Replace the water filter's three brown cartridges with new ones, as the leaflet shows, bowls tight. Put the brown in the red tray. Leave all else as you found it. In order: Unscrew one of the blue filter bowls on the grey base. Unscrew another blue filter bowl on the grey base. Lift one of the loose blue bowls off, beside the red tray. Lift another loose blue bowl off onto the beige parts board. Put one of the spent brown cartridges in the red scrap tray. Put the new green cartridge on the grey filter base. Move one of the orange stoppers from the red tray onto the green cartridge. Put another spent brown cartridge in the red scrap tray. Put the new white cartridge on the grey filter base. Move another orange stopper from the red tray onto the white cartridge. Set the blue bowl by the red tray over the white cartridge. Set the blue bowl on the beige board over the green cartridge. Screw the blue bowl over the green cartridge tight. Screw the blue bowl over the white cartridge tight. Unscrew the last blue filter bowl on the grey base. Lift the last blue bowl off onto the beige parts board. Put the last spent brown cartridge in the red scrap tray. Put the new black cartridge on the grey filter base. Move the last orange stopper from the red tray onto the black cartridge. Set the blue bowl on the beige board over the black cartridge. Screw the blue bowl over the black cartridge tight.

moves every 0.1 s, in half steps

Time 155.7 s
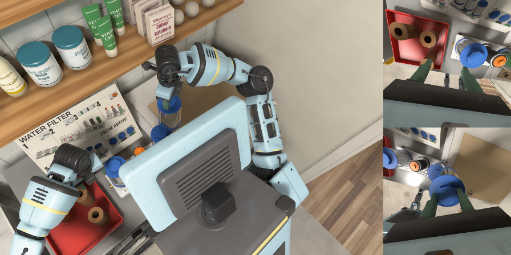C562 R489701379500600499530500595046e562675386 L425731315500600500576500565072e407687242

R419496425501476502500 L435496430
R418500423501474502500 L447508446
R420504424500474500500 L466522464
R422512428500474500500e422496453 L483518484
R427518432500474500500e431500453
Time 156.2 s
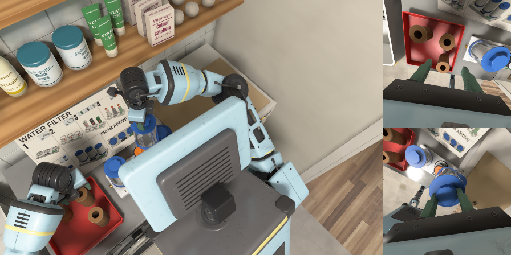C562 R467703358500600500506500600046e540673375 L414733304500600500576500565072e405692229

R446528447501476502500e448510468
R465536466501480502500e468518485 L502500499e500494500
R484526486500488500500e485512497 Le504492500
R495508496
hold
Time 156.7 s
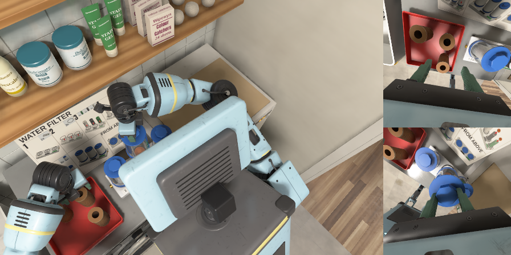C562 R460709352500600500494500600046e532676371 L415733304500600500576500565072e406691229

hold
hold
hold
R503498501 L501500502
R504498503
hold
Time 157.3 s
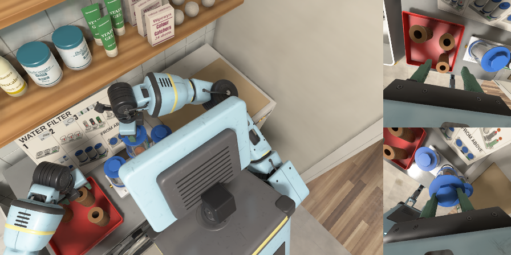C562 R461709352500600500494500600046e532676371 L415733304500600500576500565072e405691229

hold
hold
R500524500
R502550499
R503572501
R503578501
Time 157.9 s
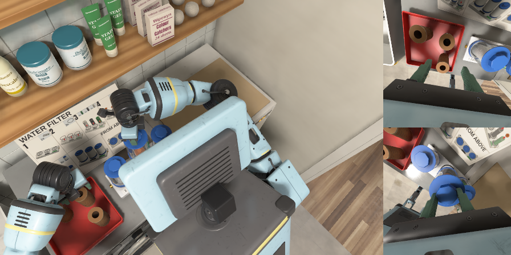C562 R461718352500600500494500600046e533680374 L415733304500600500576500565072e405691229

R503584501e505536522
R503582501e506532520
R500576500
R500564500
R502550499
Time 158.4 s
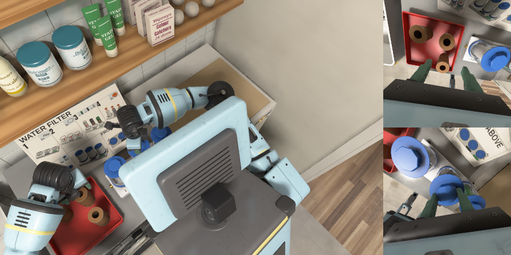C562 R461740352500600500494500600046e533690379 L415733304500600500576500565072e405691229

R502532499500508500500
R500514500500546500500
R504512498500588500500
R504512498499608498500e503486496
R504512498499612498500e504482495
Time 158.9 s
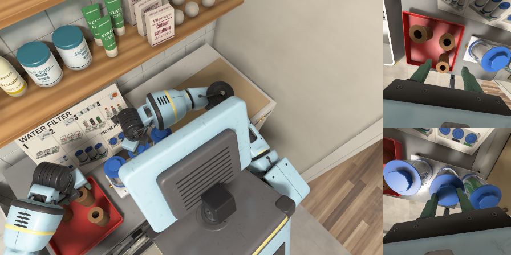C562 R461742352500600500546500589046e534689379 L415733304500600500576500565072e405691229

R504512498499612498500e504484495
R504512498499614498500e502486495
R502512499499614498500e501484493
R502512499499612498500e501484493
R502512499500612500500e501484493
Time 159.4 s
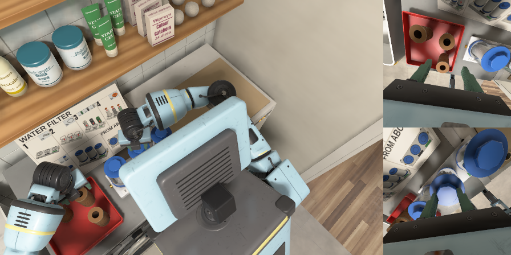C562 R461742352500600501599500515046e534684377 L415733304500600500576500565072e405691229

R502512499500614500500e504484494
R502512499500614500500e503482492
R502512499500614500500e503478489
R502512499500612500500e503480489
R502512499500612500500e503478487
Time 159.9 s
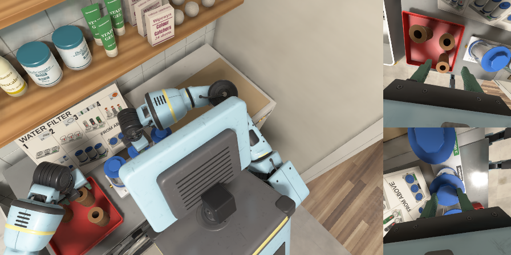C562 R461743352500600500555500416046e534678374 L415734304500600500576500565072e405692229

R502512499500614500500e502476486
R502512499500614500500e501476484
R502512499500612500500e502476483
R502512499500612500500e501474479
R502512499500614500500e500474478
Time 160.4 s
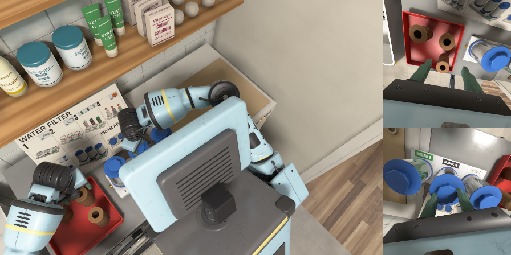C562 R461743352500600500455500411046e534671369 L415733304500600500576500565072e405691229

R502512499500614500500e499474476
R502512499500612500500e497474472
R502512499500612500500
R502512499500614500500
R502512499500606500500
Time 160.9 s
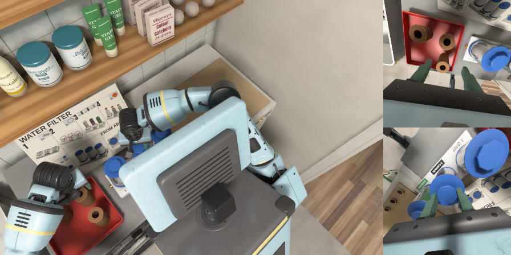C562 R461743352500600500400500494046e534664361 L415733304500600500576500565072e405692229

R502510499502566499500
R502510499502526499500
hold
hold
R502512499500500500518
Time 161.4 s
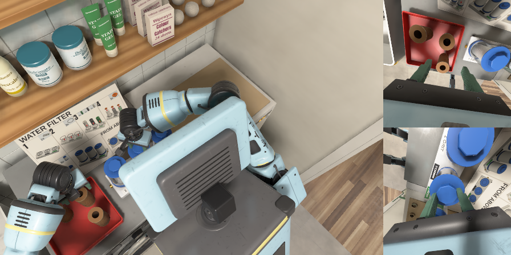C562 R461743352500600500403500524046e533662359 L415733304500600500576500565072e405692229

hold
hold
hold
R500500500502492499500
R500500500502456499500e504530538
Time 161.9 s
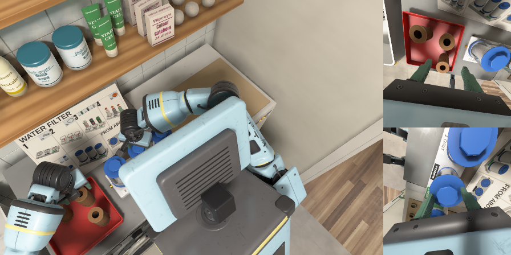C562 R461744352500600500402500522064e533662359 L415733304500600500576500565072e405691229

R500500500500416500500e507562571
R500500504498400501500
R500502504500396500500
R498498501500396500500
R499500498500396500500
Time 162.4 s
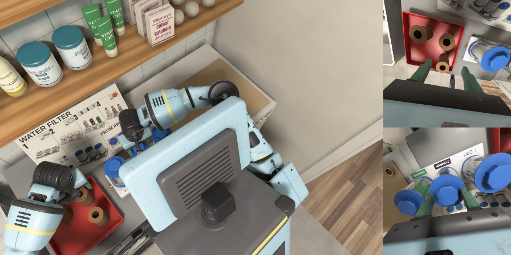C562 R461744353500600500421500438064e534674372 L415733304500600500576500565072e405691229

R500502500500396500500
R501502502500394500500
R499500503500394500500
R500500500500396500500
R499502498500396500500e498520510
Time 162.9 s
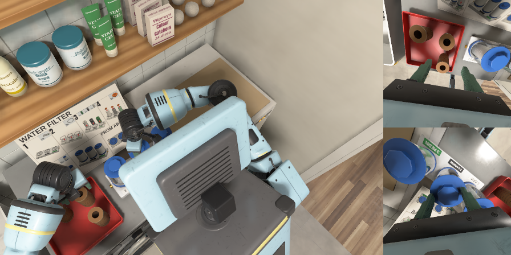C562 R461744353500600500507500400064e534682376 L415733304500600500576500565072e405691229

R499500498500394500500
R500500500500394500500
R500500500499396498500e499518507
R501500502499396498500
R500500500500394500500
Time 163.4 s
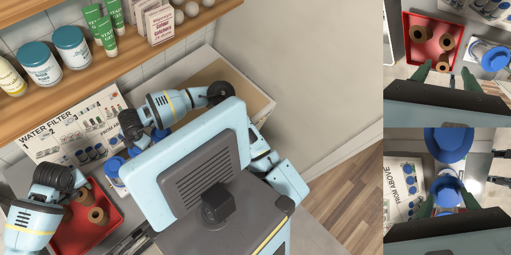C562 R461744353500600500587500451064e534687378 L415733304500600500576500565072e405692229

R500502500500394500500
R500502500500396500500e498516505
R500502500500396500500
R500500500500394500500e498504501
R500500500500394500500
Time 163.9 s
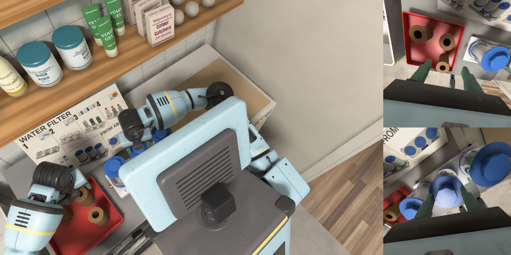C562 R461745353500600500589500545064e533691380 L415733304500600500576500565072e405691229

R500498500500394500500e496506500
R500502500499396498500
R500500500500402500500
R500500500500438500500
R500500500500478500500
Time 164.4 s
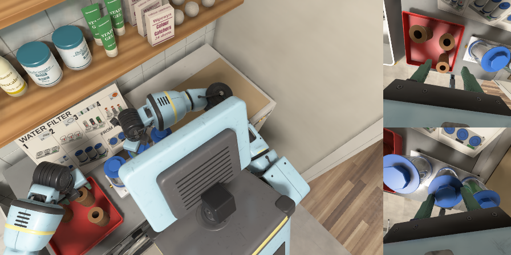C562 R461744353500600500525500597064e533694381 L415733304500600500576500565072e405691229

hold
hold
hold
hold
R500500500500500500460
R500500500500500500460
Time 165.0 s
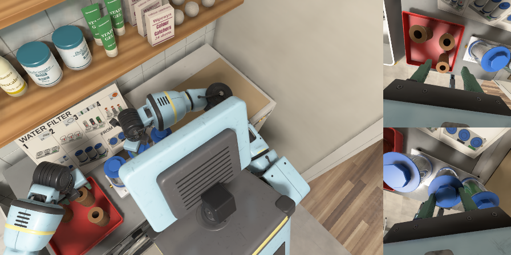C562 R461744353500600500524500597049e533694381 L415733304500600500576500565072e405691229

R500500500500500500460
R500500504502500499460
R500500504502500499490
R502500504502500499490
R502500504502524499490
R502500504502566499500
R500500504502598499500e502482495
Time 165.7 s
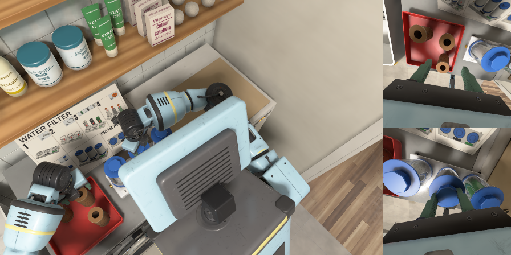C562 R461744352500600500544500590046e533693380 L415733304500600500576500565072e405691229

R500500504502608499500
R500500504502608499500
R502500504502608499500e504478494
R502500504500608500500
R502500504499608498500
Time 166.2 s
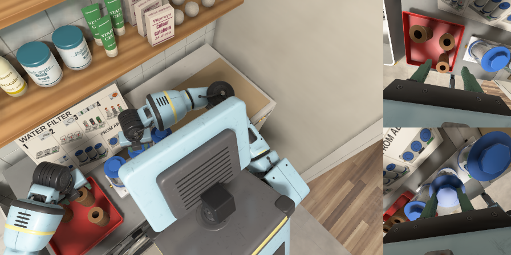C562 R461745352500600500599500513046e534688379 L415733304500600500576500565072e405692229

R502500504499610498500
R502500504499610498500e503478492
R502500504499608498500
R502500504499608498500
R502500504499608498500e501476488
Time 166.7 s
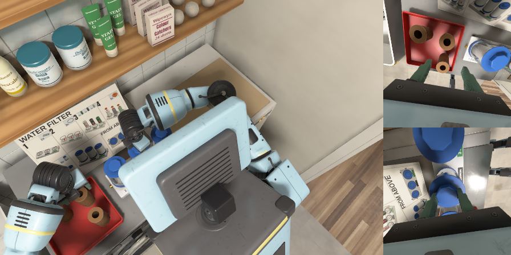C562 R461745352500600500565500424046e534683377 L415733304500600500576500565072e405691229

R502500504499610498500
R502500504499610498500
R502500504500608500500
R500500504500608500500e501474484
R500500504500610500500
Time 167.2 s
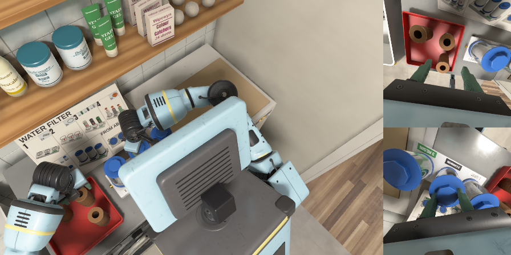C562 R461745352500600500471500404046e534677373 L415734304500600500576500565072e405691229

R500500504498610501500
R500500504498608501500
R500500504500608500500e500472478
R500500504500608500500
R500500504500608500500
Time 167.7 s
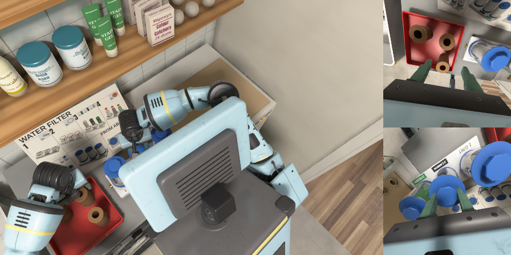C562 R461745352500600500404500472046e534670368 L415733304500600500576500565072e405691229

R500500504500610500500
R500500504500586500500
R500500504500542500500
hold
hold
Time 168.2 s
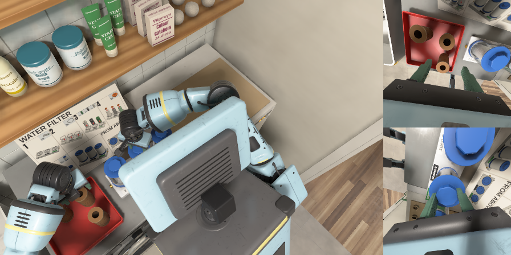C562 R461745352500600500404500529046e533667364 L415733304500600500576500565072e405691229

R500500504500502500518
hold
hold
hold
R502500499500492500500
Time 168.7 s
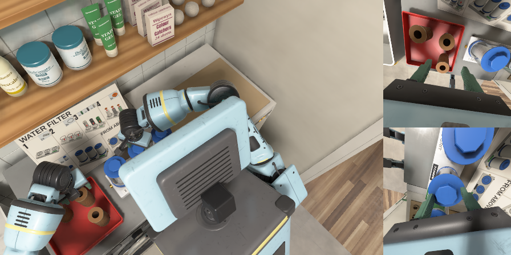C562 R461745353500600500405500530064e533667364 L415733304500600500576500565072e405691229

R502500499500456500500e505520522
R500500500500418500500
R499500503500400500500
R500500500500396500500
R501500497500394500500
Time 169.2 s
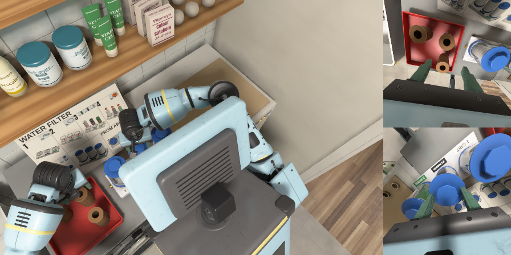C562 R461745353500600500404500470064e534673371 L415733304500600500576500565072e405691229

R500500500500394500500
R498500501500396500500
R500502500500396500500e500520513
R500502500498394501500
R500500500498394501500 L500500500
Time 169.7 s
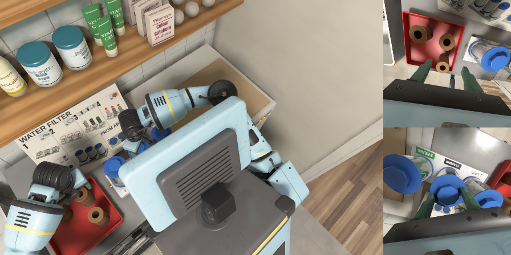C562 R461745353500600500482500402064e534680375 L415733304500600500576500565072e405691229

R500502500500396500500
R500500500500396500500e499516507
R500500500500394500500
R500500500500394500500
R500500500500394500500
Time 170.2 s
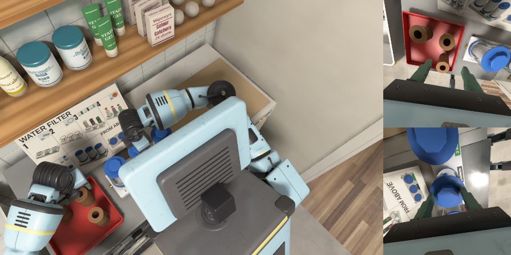C562 R461745353500600500572500430064e534686378 L415733304500600500576500565072e405691229

R500500500500396500500
R500500500500396500500e497512504
R499500498500394500500
R499500498500394500500
R500502500500396500500
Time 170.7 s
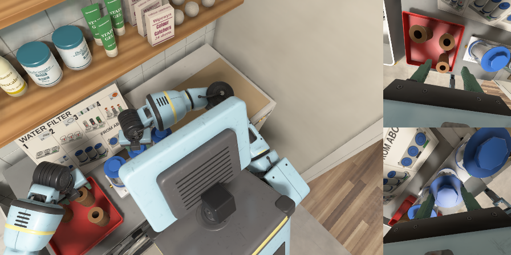C562 R461745353500600500599500511064e533691380 L415733304500600500576500565072e405691229

R501500502500396500500e498504501
R501500502500394500500
R500498500500394500500
R499500498500402500500e496508500
R500500500500440500500
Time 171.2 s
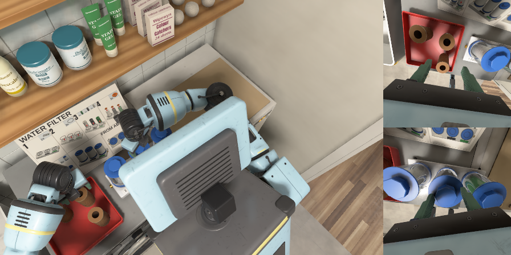C562 R461745353500600500539500592064e533693380 L415733304500600500576500565072e405691229

R500500500500478500500
hold
hold
R500500500500500500460
R500500500500500500460
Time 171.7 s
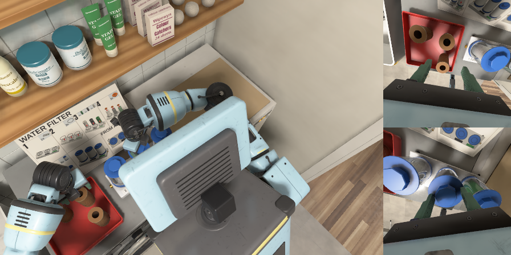C562 R461745353500600500530500595057e533693380 L415733304500600500576500565072e405691229

R500500500500500500460
R502500504502502499460
R502500504502508499490
R502500504502544499490
R502500504502584499490
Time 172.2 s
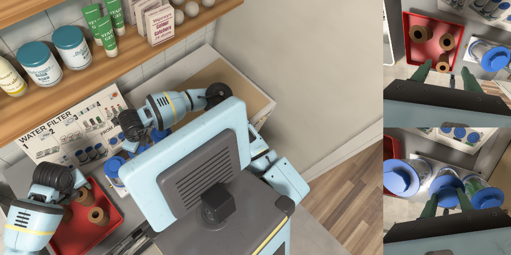C562 R461745352500600500542500591046e533693380 L415733304500600500576500565072e405691229

R502500504502604499500
R502500504502610499500
R502500504502610499500e504478494
R502500504502608499500
R502500504500608500500
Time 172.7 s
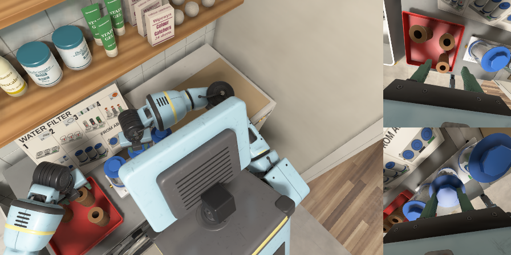C562 R461745352500600500599500516046e534689379 L415733304500600500576500565072e405692229

R502500504499608498500
R502500504499610498500e503478492
R500500504499610498500
R500500504499608498500
R500500504499608498500e501476488
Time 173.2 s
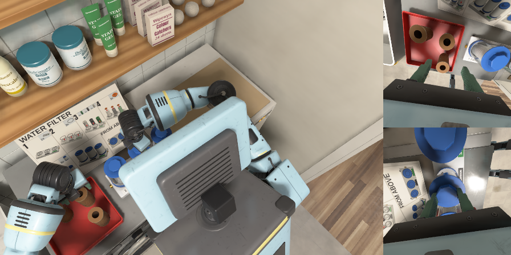C562 R461745352500600500567500426046e534684377 L415733304500600500576500565072e405691229

R502500504499610498500
R502500504499610498500
R502500504500608500500
R500500504500608500500e502476486
R500500504500610500500
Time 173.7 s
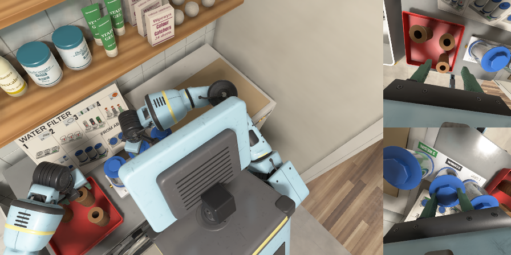C562 R461745352500600500485500401046e534678374 L415733304500600500576500565072e405691229

R500500504498610501500
R502502504498608501500e502472481
R502502504498608501500
R502502504500610500500
R500502504500610500500
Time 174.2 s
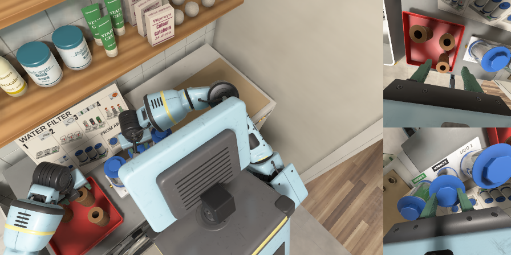C562 R461745352500600500405500469046e534671368 L415733304500600500576500565072e405692229

R500502504500608500500
R500502504500602500500
R500500504500564500500
R502500504500524500500
hold
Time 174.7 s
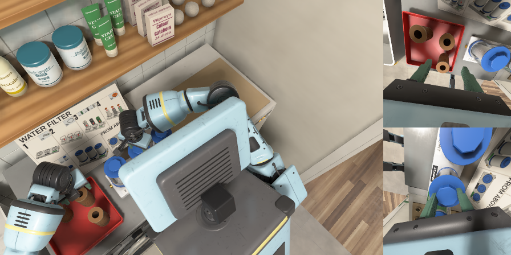C562 R461746352500600500406500535046e533666364 L415733304500600500576500565072e405692229

hold
R500500504500502500518
hold
hold
hold
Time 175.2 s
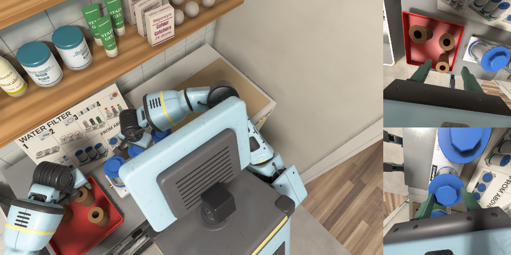C562 R461746353500600500407500536064e533666364 L415733304500600500576500565072e405692229

R502500499500492500500
R502500499500456500500e505518522
R500500500500418500500
R498502501500400500500
R498502501500396500500
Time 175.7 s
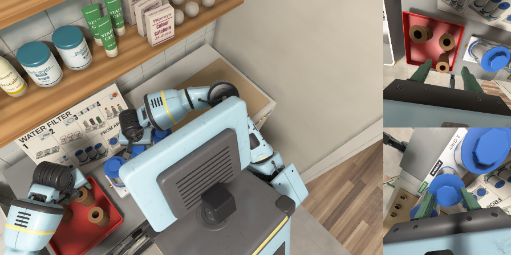C562 R461746353500600500401500486064e534671369 L415733304500600500576500565072e405691229

R500500500500394500500
R502500499500394500500
R502500499500394500500
R500500500498394501500
R500500500498396501500e502518512
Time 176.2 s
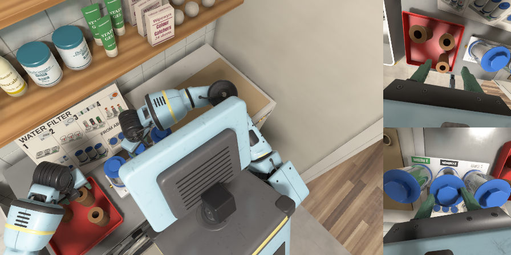C562 R461746353500600500457500410064e534679375 L415733304500600500576500565072e405691229

R500500500500396500500
R500500500500394500500
R500500500500394500500
R498500501500396500500
R500500500500396500500
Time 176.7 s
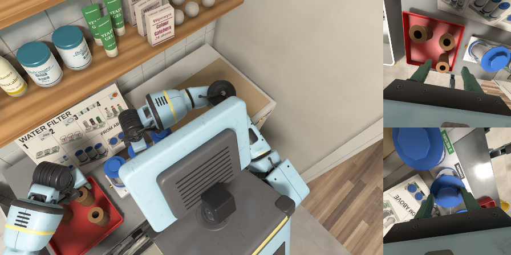C562 R461745353500600500551500414064e534685378 L415733304500600500576500565072e405691229

R500502500500396500500e498514505
R500502500500394500500
R499500498500394500500
R500500500500396500500
R500500500500396500500
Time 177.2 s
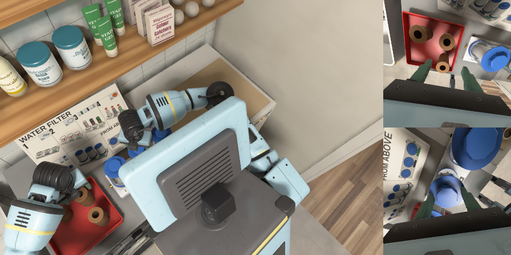C562 R461746353500600500600500494064e533690379 L415733304500600500576500565072e405691229

R500500500500394500500e497514504
R500500500500394500500e496506500
R500500500500396500500e500500500
R500500500500396500500
R500500500500402500500
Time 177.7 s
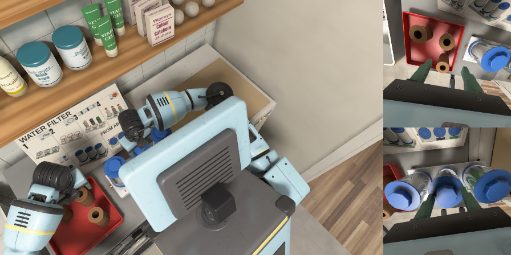C562 R461745353500600500560500580064e533692380 L415733304500600500576500565072e406691229

R500500500500438500500
R500500500500476500500
hold
hold
R500500500500502500460
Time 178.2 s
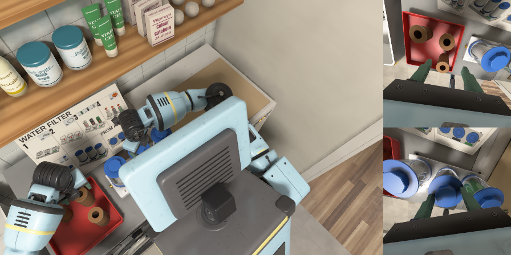C562 R461746353500600500536500593064e533694381 L415733304500600500576500565072e405691229

R500500500500502500460
R500500500500500500460
R502500504502500499460
R502500504502508499490
R502500504502544499490
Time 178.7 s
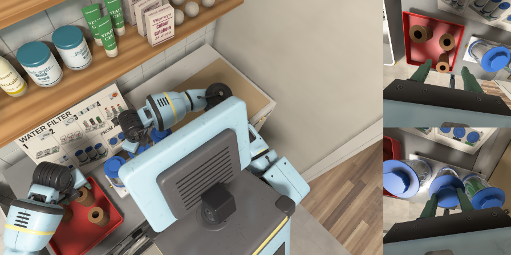C562 R461746352500600500538500593046e533694381 L415733304500600500576500565072e405691229

R502500504502584499490e504480495
R502500504502604499500
R502500504500608500500
R502500504500610500500
R502500504500610500500
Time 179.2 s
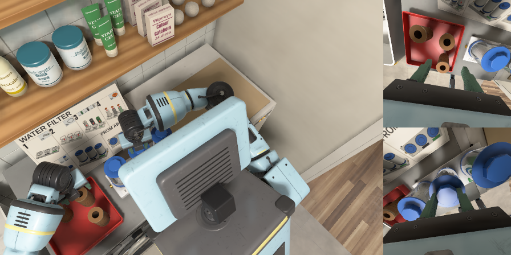C562 R461746352500600500592500539046e533690380 L415733304500600500576500565072e405691229

R502500504499608498500e503476492
R502500504499608498500
R502500504499610498500
R502500504499608498500
R502500504499608498500
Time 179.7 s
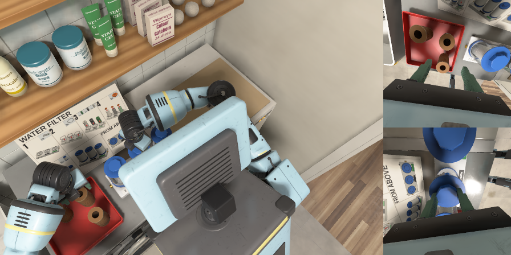C562 R461746352500600500577500436046e534685378 L415733304500600500576500565072e405691229

R502500504500610500500e501476488
R502500504500610500500
R502500504500608500500
R500500504500608500500e502474486
R500500504500610500500
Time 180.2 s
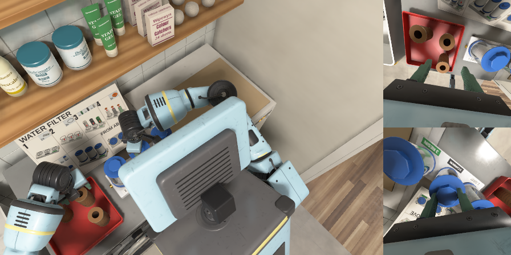C562 R461746352500600500488500401046e534679374 L415733304500600500576500565072e405691229

R500500504500610500500
R500500504500608500500
R500500504500608500500e501472479
R500500504500608500500
R500500504500610500500
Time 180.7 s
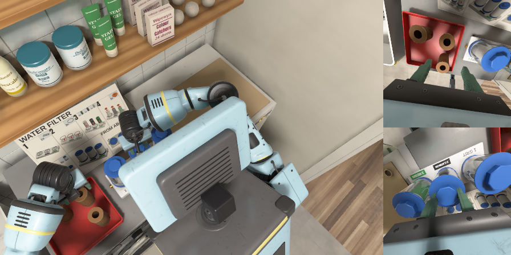C562 R461746352500600500410500456046e534672369 L415733304500600500576500565072e405692229

R502500504500610500500
R502500504500608500500e499470471
R502500504500600500500
R502500504500568500500
R500500504500538500490
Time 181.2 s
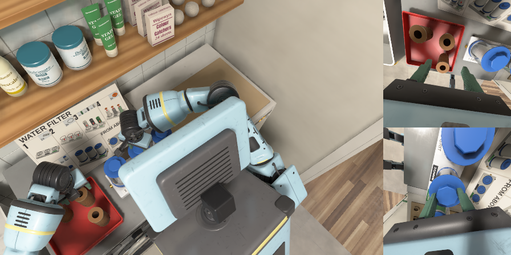C562 R461746352500600500406500535049e533666364 L415733304500600500576500565072e405692229

R499500503502518499490
R501500502502512499490
hold
hold
R501500502500510500522
